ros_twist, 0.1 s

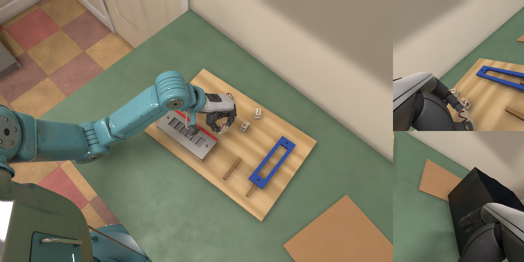R 465 -81 917, 0 0 -100, 100 0 0, 96, tips 15 -12 123, 21 106 124, 4 106 125. L 478 385 909, 10 -19 -98, -89 -45 0, 8, tips 15 -32 124, 16 -64 125, 6 -45 63. Base. Camera 413 34 1655, -1 41 -91, 100 -4 -3

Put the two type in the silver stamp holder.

right_twist: {linear: {x: 0.000, y: 0.000, z: 0.000}, angular: {x: 0.00, y: 0.00, z: 0.00}}
right_gripper: {position: 0.096}
right_thumb: {thumb_x: 0.000, thumb_y: 0.000, thumb_z: 0.000}
right_index: {index_x: 0.000, index_y: 0.000, index_z: 0.000}
right_middle: {middle_x: 0.000, middle_y: 0.000, middle_z: 0.000}
left_twist: {linear: {x: -0.228, y: 0.072, z: 0.004}, angular: {x: -0.03, y: -0.04, z: 0.61}}
left_gripper: {position: 0.000}
left_thumb: {thumb_x: 0.000, thumb_y: 0.000, thumb_z: 0.000}
left_index: {index_x: 0.000, index_y: 0.000, index_z: 0.000}
left_middle: {middle_x: 0.000, middle_y: 0.000, middle_z: 0.000}
cmd_vel: {linear: {x: 0.000, y: 0.000}, angular: {z: 0.00}}
